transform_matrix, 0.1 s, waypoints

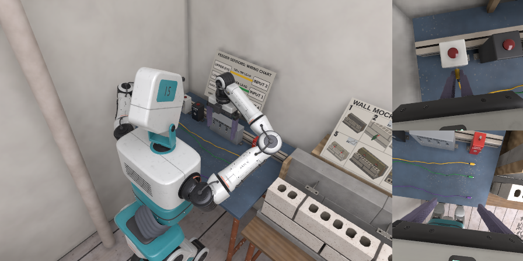R 368 -54 321, 0 0 -100, 0 -100 0, 128. L 601 476 63, 28 0 -96, -1 -100 0, 14. Base. Camera -391 -614 1130, 55 52 -66, 69 -72 0
right matrix: 1.000 -0.001 0.000 0.368 -0.001 -1.000 0.000 -0.054 0.000 0.000 -1.000 0.321; gripper: 0.128
left matrix: 0.959 -0.006 0.283 0.601 -0.006 -1.000 -0.001 0.476 0.283 0.000 -0.959 0.063; gripper: 0.014
base: 0.000 0.000 0.000

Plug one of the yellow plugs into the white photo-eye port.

right matrix: 1.000 -0.001 -0.001 0.368 -0.001 -1.000 0.000 -0.054 -0.001 0.000 -1.000 0.321
left matrix: 0.956 -0.004 0.293 0.606 -0.005 -1.000 0.001 0.477 0.293 -0.002 -0.956 0.063; gripper: 0.000
